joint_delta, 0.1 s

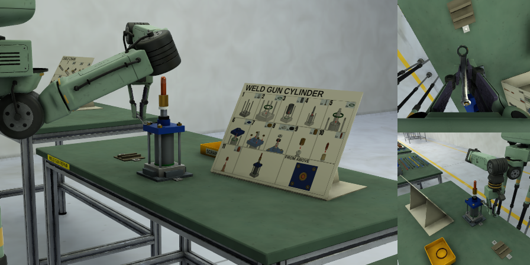R joints 27 112 -80 98 -66 96 3, 659 217 174, -2 0 -100, 95 -31 -2, 13. Torso joints 570. Base. Camera -194 -1353 408, 56 81 -17, 82 -57 0

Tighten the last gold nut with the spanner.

R503503495494489492517487 B500500500
